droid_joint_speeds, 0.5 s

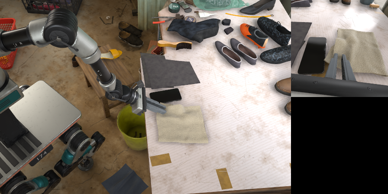R joints 46 68 -2 94 -1 -35 2, 497 -514 582, 54 -58 -61, -73 -68 0, 14. Torso joints 42. Camera -86 -900 1652, 44 38 -81, 65 -76 1

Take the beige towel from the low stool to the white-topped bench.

[0.04, -0.04, 0.00, 0.13, -0.05, -0.09, 0.01, 0.89, 0.000]
